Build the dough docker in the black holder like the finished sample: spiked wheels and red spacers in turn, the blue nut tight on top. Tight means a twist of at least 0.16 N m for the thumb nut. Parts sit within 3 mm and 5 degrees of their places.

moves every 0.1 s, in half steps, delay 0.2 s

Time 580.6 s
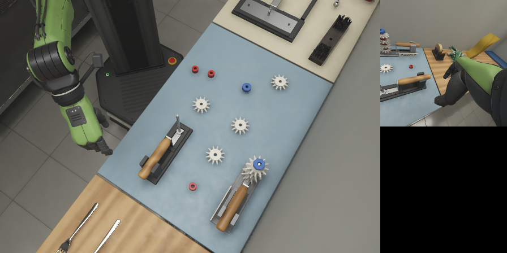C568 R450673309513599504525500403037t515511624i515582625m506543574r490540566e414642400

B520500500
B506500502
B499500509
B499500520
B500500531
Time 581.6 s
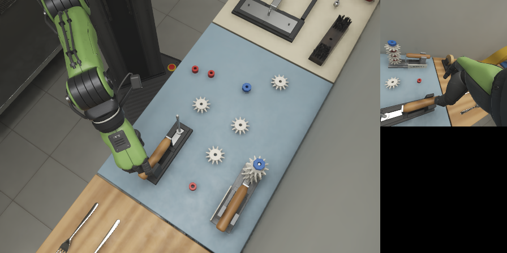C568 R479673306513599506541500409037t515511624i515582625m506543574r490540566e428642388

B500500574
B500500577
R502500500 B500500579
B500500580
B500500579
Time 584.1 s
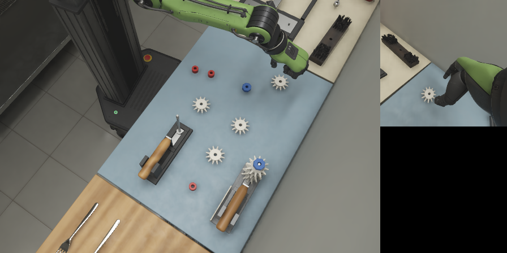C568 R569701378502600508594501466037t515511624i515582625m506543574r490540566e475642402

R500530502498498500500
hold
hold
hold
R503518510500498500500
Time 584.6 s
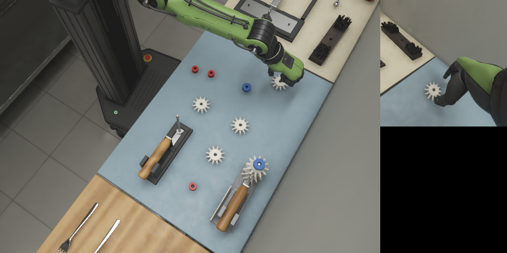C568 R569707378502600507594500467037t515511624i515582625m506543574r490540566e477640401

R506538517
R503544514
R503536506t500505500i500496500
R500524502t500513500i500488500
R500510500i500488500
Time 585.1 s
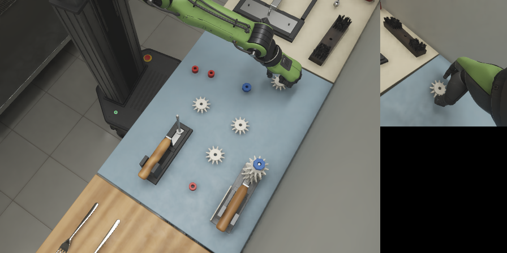C568 R570715380502600508595501468036t515512624i515582625m506543574r490540566e481637399

Rt500511500i500488500
Rt500510500i500488500
Rt500500499i500498499
Rt501504498i501495498m500500498r500500498
Rt501506498i501495498m500500497r500500497
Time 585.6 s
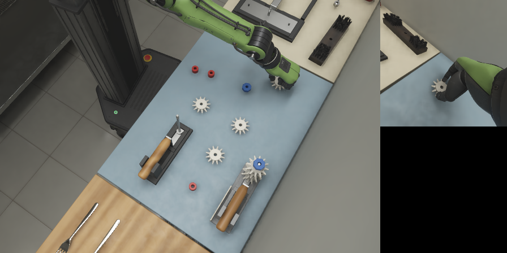C568 R570716380502600507595500468019t515523625i515570626m506543574r490540566e482637399

R500496500t501509499i501493499m500500497
R498486498t500508499m500500497r500500497
R489462495500502500500t500506499i500494499m500500497r500500497
R477440488502504500500t500504499i500496499m500500497
R447438471502512500500m500500497r500501498
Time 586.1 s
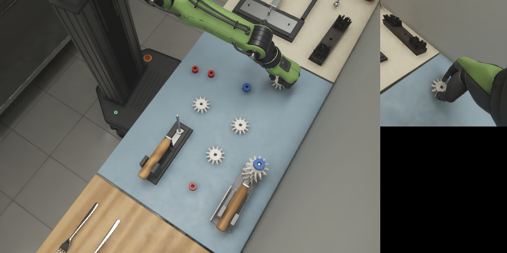C568 R569713380502600508595500468018t515523624i515570625m506543570r490540562e478639400

R419448454502522498500
R406458448504526498500t500505499i501495499
R406462446504528500500t500506499i501494499
R408462443502528502500r500501499
R408462443502530500500t500507499i501493499m500501499r500501498
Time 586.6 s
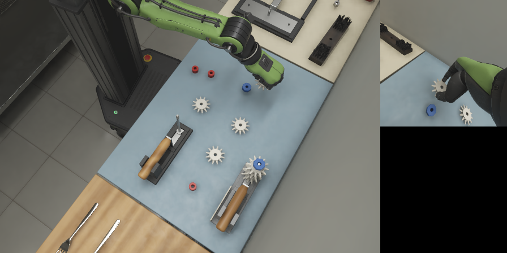C568 R549699369506599509587500450019t515523624i515570625m506543567r490541560e455650402

R406462444502532500500m500501498
R406462444502534500500
R406464444502534500500r500500499
R403464442502536502500
R404462444502538502500t500505499i500495499
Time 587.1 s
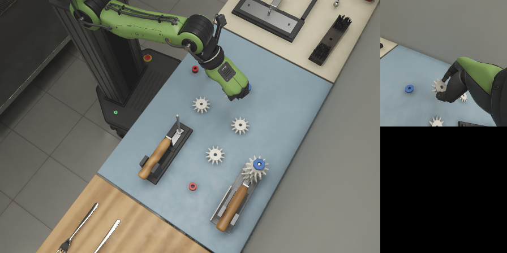C568 R520687353509599509565500424011t515528624i516564625m506544565r490542558e432652393

R408460447500540500500t500503499i500496499
R406460448500544500500t500501501i499500501m500499509r500498509
R406464450500544500500i499500501
R421480456498538500500t499501501m500500508r500499507
R442498464498528500500t500499500i500501500
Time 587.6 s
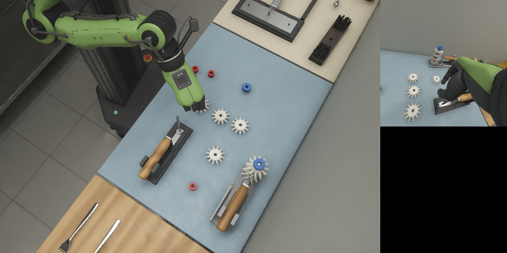C568 R497678341512599505535501406007t515531624i516563625m506543571r490540564e410644377

R469504477500516502500t500505499i500496499m500500499r500500499
Rt500502500i500498500m500500501r501500500
Rt500503500i500498500m500500499r500500499
R500498500500500500500t501505499i501496499m500500497r500500497
Rt501500500i500499500m500500501r499500500
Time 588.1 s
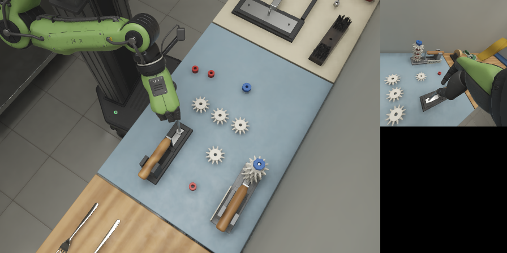C568 R490677336513599503522500403003t515534624i516560625m506543574r490540565e404640372

Rt500503499i500496499m500500499r500500499
R504502500500498500500t499496501i499504501m500500502r500500502
R524514503500490500500t499492501i499509501
R549528507502480500500t500482502i499518502
R572540511502474498500t500479501i499521501
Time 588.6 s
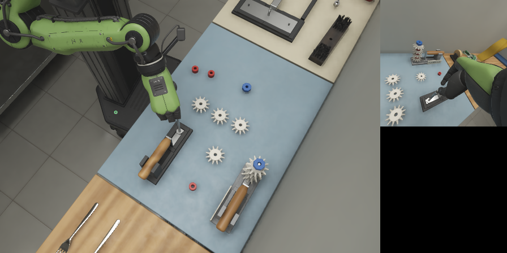C568 R493679336513599504527501404008t515531624i515564625m506543574r490540566e405641373

R584546515502472498500t500483500i500516500
R588548515502474498500
R588548515500476496500
R586550515500476496500
R586552515500478498500
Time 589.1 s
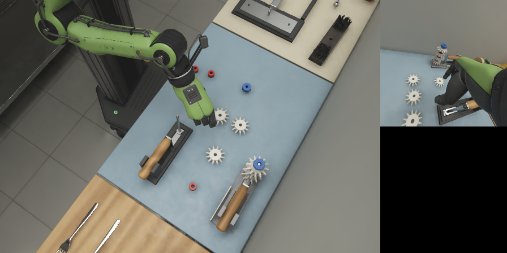C568 R513691339513599508548501412036t515511625i515582626m506543574r490540566e425649383

R584554511500480498500
R577554508500484498500
R553554506500488498500
R526550503
R506532499500498498500
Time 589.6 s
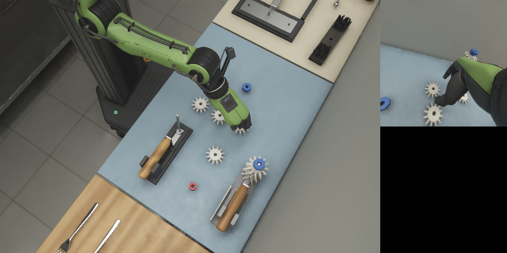C568 R534706342512599511562501422037t515511624i515583626m506543574r490540566e445650387

R500508498
hold
R500500500
R500504500
R502518500500498500500
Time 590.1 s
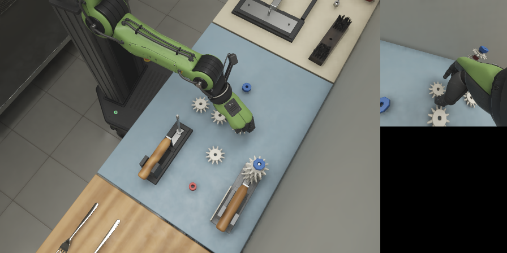C568 R535710342513599511563500422037t515511624i515583626m506543574r490540566e447649387

R504532500
R504534500500498500500
R502528500t500505500i500496500
R502516500t500513500i500489500
Ri500489500
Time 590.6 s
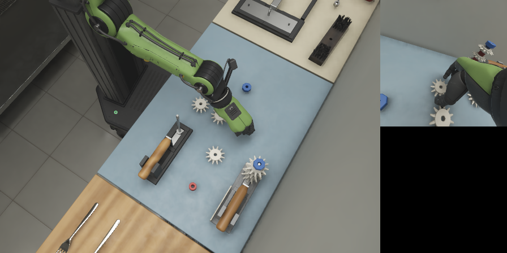C568 R536717342513599511564500423036t515512624i515582626m506543574r490540566e450649387

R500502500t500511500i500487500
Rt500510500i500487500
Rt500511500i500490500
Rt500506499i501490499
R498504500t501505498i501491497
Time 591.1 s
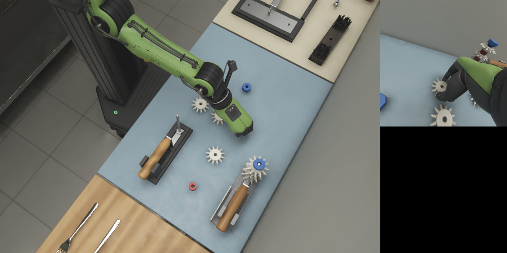C568 R536717342513599511564500423018t515524626i514570627m506543574r490540566e450649387

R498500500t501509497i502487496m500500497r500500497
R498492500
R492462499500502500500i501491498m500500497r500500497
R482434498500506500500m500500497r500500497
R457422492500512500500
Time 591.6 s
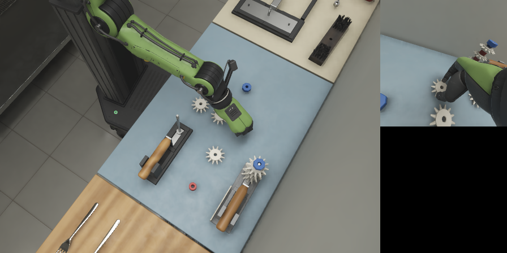C568 R535714342513599511564500423018t515522625i515567626m507544571r490540563e448649387

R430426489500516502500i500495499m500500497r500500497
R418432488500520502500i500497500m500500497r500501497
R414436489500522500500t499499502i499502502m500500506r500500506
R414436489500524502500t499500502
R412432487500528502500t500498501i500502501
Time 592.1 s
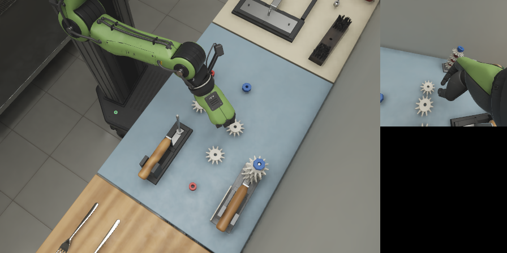C568 R517694339514599508551500414003t515532623i516558625m507543568r490541560e428650384

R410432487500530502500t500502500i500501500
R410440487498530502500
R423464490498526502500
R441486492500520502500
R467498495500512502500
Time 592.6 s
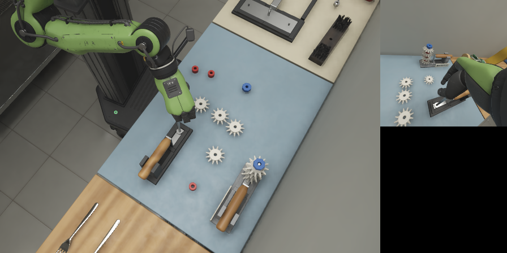C568 R494678336515599504527500404004t515533624i516561626m507544574r490540566e407642374

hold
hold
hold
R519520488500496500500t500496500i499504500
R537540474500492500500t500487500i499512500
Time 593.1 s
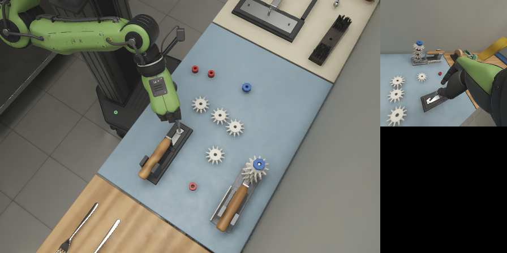C568 R490678336514599503522500402004t515533624i516561626m507544574r490540566e403640372

R553554466500488502500t500480500i500520500
R560562461500486502500t500481500i500518500
R566564461500486500500
R566562461500488500500t500495500
R562564461498488500500
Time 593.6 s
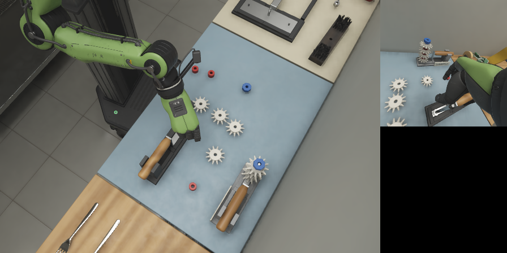C568 R504693327513599505532501405035t515512624i515581626m507544574r490540566e419646375

R556566462498488500500
R537562474498490500500
R519550486500494498500
R503528494500496498500
hold
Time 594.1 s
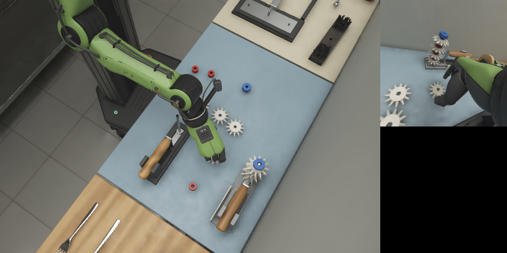C568 R517710319512599506541501409037t515511625i515582626m507544574r490540566e437647375

hold
R500500498500500500500
hold
hold
R500512496
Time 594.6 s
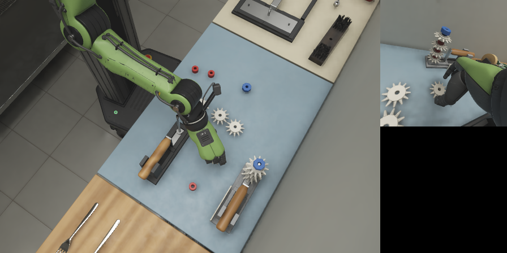C568 R517711319512599506542501409037t515511625i515582626m507544574r490540566e437646375

R501526494500498500500
R502528496
R500524496500498500500t500505500i500496500
R500514496t500513500i500489500
R500506498t500513500i500488500
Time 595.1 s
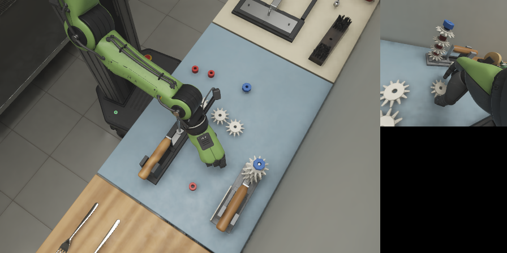C568 R517716318512599506543501410036t515512625i515582626m507544574r490540566e440646375

Rt500511500i500487500
Rt500510500i500487500
R498502500t500500499i500497499
Rt500504499i501494498m500500498r500500498
R498502500t501507498i502493497m500500497r500500497
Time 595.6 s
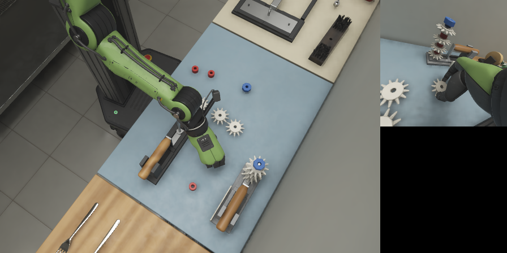C568 R517717318512599506543500410019t515522625i514570627m507543574r490540566e441646375

R498498500t501510498i501491498m500500497
R498488500m500500497r500500497
R496458502500504500500t501508499m500500497r500500497
R488428505500508500500
R468408519498510500500m500500497r500500497
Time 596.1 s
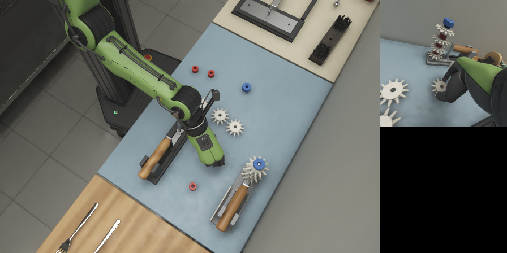C568 R516713318512599506542500409019t515523624i515569625m507544570r490540562e438646375

R451400531500512500500
R442400540500514500500t500508498m500500497r500501498
R440404543500516500500
R438410545500518500500
R438424545500516500500m500501498r500501499
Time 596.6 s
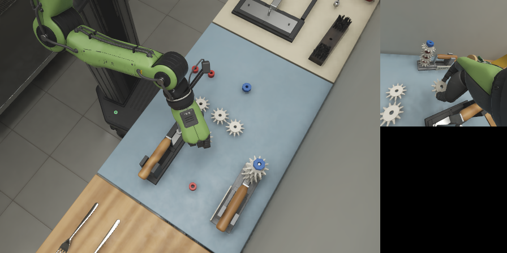C568 R503687326513599503530499405019t515522624i515569625m507544566r490541559e418645373

R444464542
R451500535502502502500
R472510521
R493506509
hold
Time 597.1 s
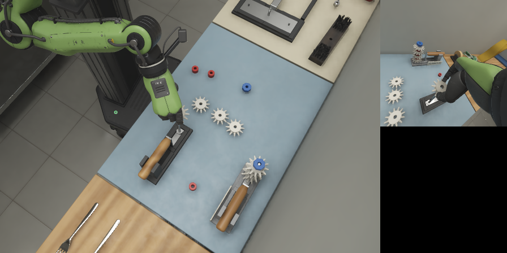C568 R490678335513599503524500403019t515522624i515569625m507545564r490542558e403640372

hold
hold
R500500500500500500500
R500504500500498500500
R500514502500496500500
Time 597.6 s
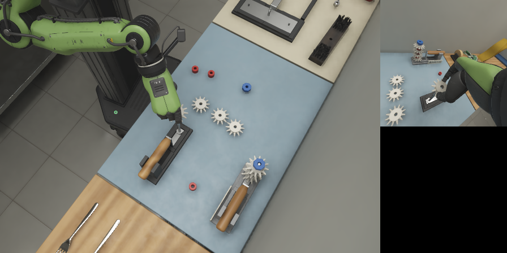C568 R490678335513599503524500403019t515522624i515569625m507545564r490542558e404640372

R500520502500494500500
R500522502500492500500
R500532500500490500500
R500548500500488500500
R502560500500486500500
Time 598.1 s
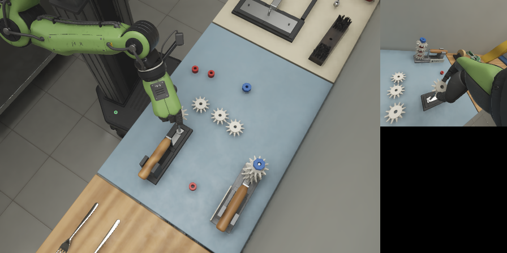C568 R490684336512599504530500405019t515522624i515569625m507545564r490542558e402641374

R502568502500486500500
R500566502500486498500
R498562500500488498500
R498544498500492500500
R500520500
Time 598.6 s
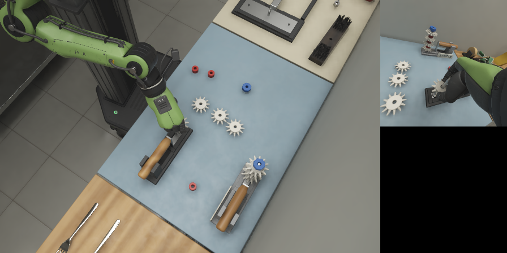C568 R490702336512599506542500409019t515522624i515569625m507545564r490542558e403643380

hold
hold
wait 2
R500498500t500504499i501496499
R500496500t500499500i500499500
Rt500499500i500502500
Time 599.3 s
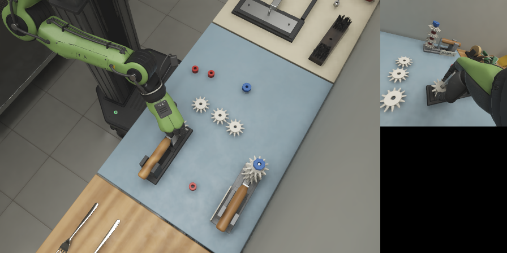C568 R490704336512599506543500410020t515522624i515569625m507545564r490542558e404644381

Rt500497500i500503500
Rt500497500i500504500
Rt500493500i500508500m500499503r500499502
Rt500495500m500499505r500499505
Rm499499507r500499506
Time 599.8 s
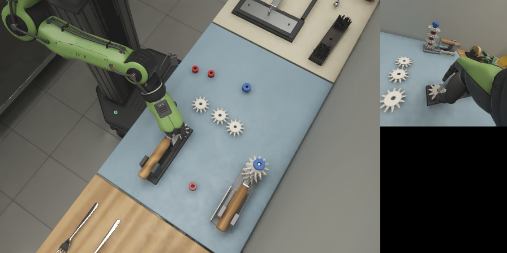C568 R490704336512599506543500410027t514518624i515574625m507544565r490542558e404644380

Rm499500506r500499505
Rm500500505r500499503
Rm500500503r500500502
hold
Rr500500501
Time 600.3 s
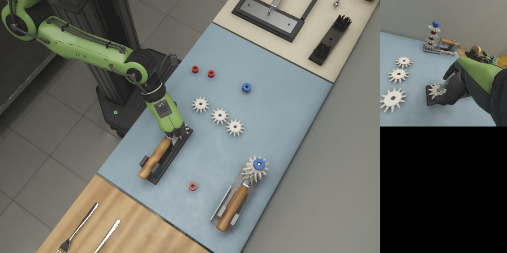C568 R490704336512599506543500410032t514514624i515579625m506543574r490541565e404644380

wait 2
R502466500500504500500
R504428500498510500500
R504402498498516500500
R505396489496522500500t500504500i500496500
R514414458496528500500t501504500i501496500
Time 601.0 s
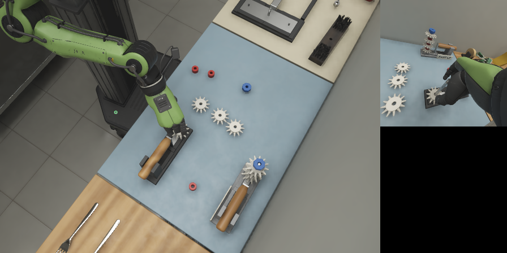C568 R490691335512599504537499407032t514514624i515579625m506543574r490540566e402641376

R522444425496534500500i500497500
R528472403496534500500t501503500i501496500
R527492393498530500500t501507499i501493499m500500497r500500497
R525510393498526500500t500501500i499500500m500500501r500500501
R522528399500518500500t499499500i499502500m500500501r500500501
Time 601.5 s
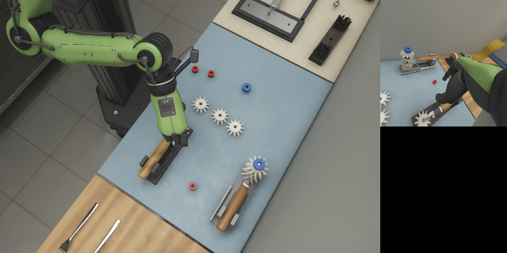C568 R496677315512599497509496400023t515520624i516573625m506543573r490540565e416639364

R517558416502508498500
R511586434502500498500
R502602460502490498500t500499500
R496606482502486498500
R493596495502486498500
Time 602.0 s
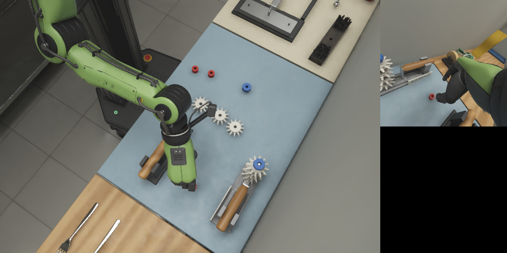C568 R500695295513599499503499400025t515519624i515575625m506543574r490540566e430639361

R494576501502488498500
R496542500
hold
hold
hold
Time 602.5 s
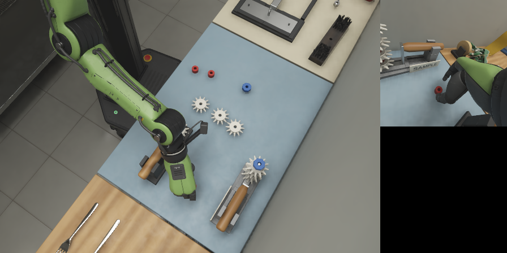C568 R500712295514599502511500401025t515519624i515575625m506543574r490540566e435640364

hold
R500522502500494500500
R502540502500490500500t500504500i500496500
R502532502t500511500i500488500
R502512502t500511500
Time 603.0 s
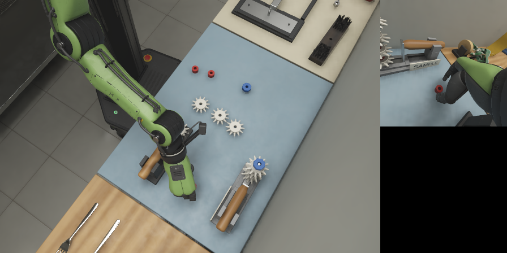C568 R500717295514599502515500401022t515521624i515573625m506543574r490540566e437641364

Rt500510500i501487500
Rt500510500i501494500
Rt500499500i500498499
Rt501503499i501495498m500500499r500500498
Rt501504498i501492497m500500497r500500497
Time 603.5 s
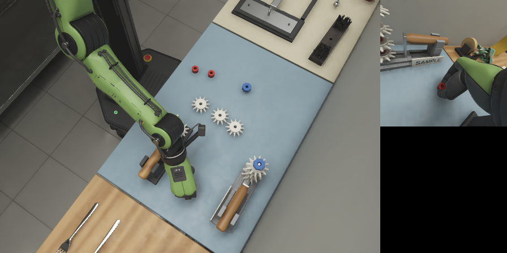C568 R500718295514599503515500401008t515530625i515563626m506543574r490540566e438641364

R500496500t501508498i501492498
R500486500t500508498m500500497r500500497
R497456510498504500500m500500497r500500497
R495428525498506500500m500500497
R487418550m500500497r500500497
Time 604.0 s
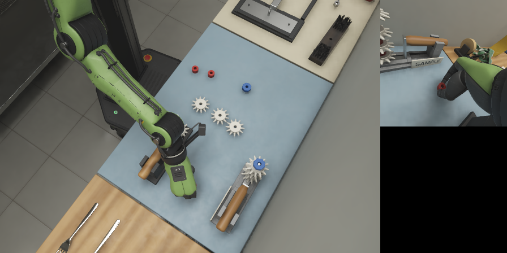C568 R500713296514599502514500401008t515529624i515561625m506544571r490540562e435641364

R480422577
R477426591500496500500m500500497r500501498
R480426597502494500500
R480426599502494502500
R478428597502492502500m500501498r500501499
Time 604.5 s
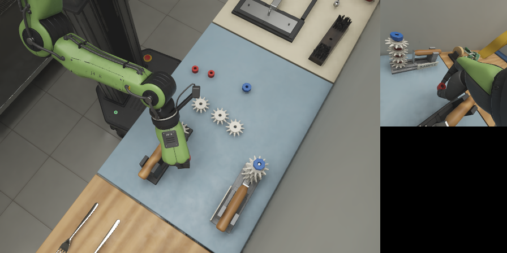C568 R494689318514599501515499401008t515530624i515561625m506544566r490541559e414641368

R479450587502488500500
R483476572502486500500
R493492545502490500500
hold
hold
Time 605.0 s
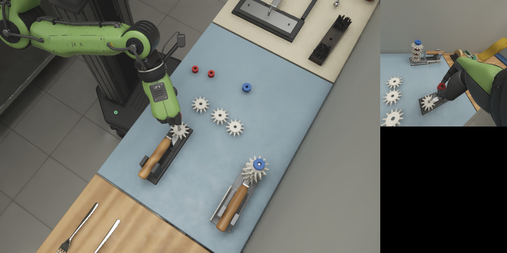C568 R490679335514599503524500403008t515530624i515561625m506545564r490542558e403640372

R502502502
hold
R500506504500498500500
R500512504500494500500
R500518502500494500500
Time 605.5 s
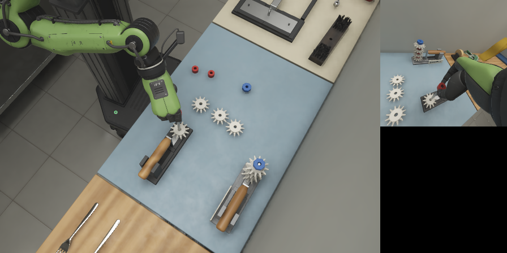C568 R490680335514599504524500403008t515530624i515561625m506545564r490542558e403640373

R500524500500494500500
R500536500500490500500
R500550502500486500500
R500560502500486500500
R500566500500486500500
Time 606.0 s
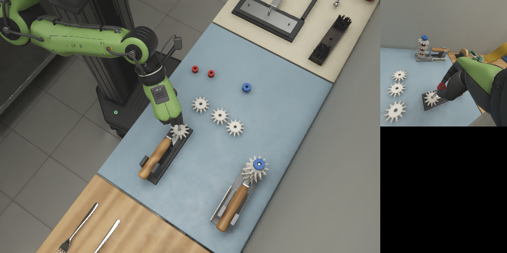C568 R490689336513599505533500406008t515530624i515561625m506545564r490542558e402641376

R500562500500488500500
R500554500500490500500
R500532500
R500510500500498500500
hold
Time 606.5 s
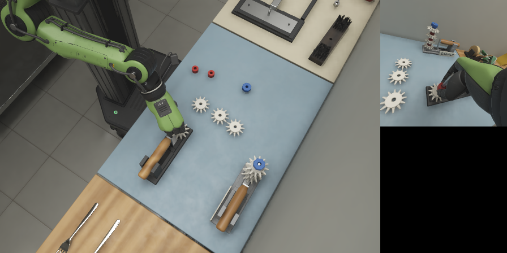C568 R490704336512599506542501409008t515530624i515561625m506545564r490542558e404644381

hold
R500496500t501506499i501495499
Rt500502500i500498500
Rt500499500i500501500
R500498500t500498500i500502500
Rt500497500i500503500
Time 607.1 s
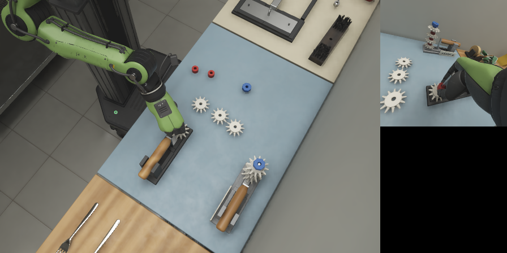C568 R490703336512599506542500409009t515530624i515562626m507545564r490542558e403644380

Rt500496500i500504500
Rt500494500i499508500m500499503r500499503
Rm500500504r500499505
Rm500501505r500499506
Rm500501504r500499505
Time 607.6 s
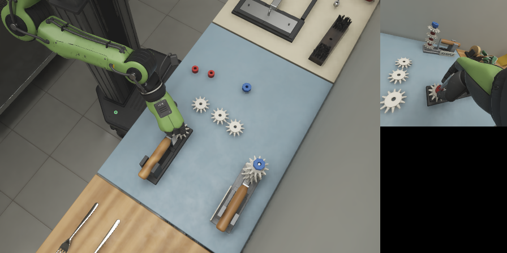C568 R490703336512599506542500409018t515524624i515569626m507544566r490541559e403644380

Rm500500502
Rm500500502
Rm500500502r500500501
hold
Rm500500502
hold
Rm500499501
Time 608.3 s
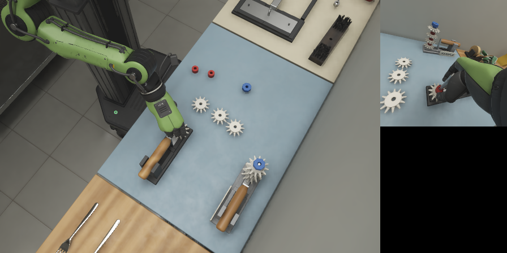C568 R490703336512599506542500409022t515522624i515572626m507545573r490540566e403644380

R500496500m500499501
R500474500500504500500
R500448500500510500500m499500501
R502422502500516500500
R500410502500520500500t500497500i500503500
R490412497500526500500t500489500i500511500
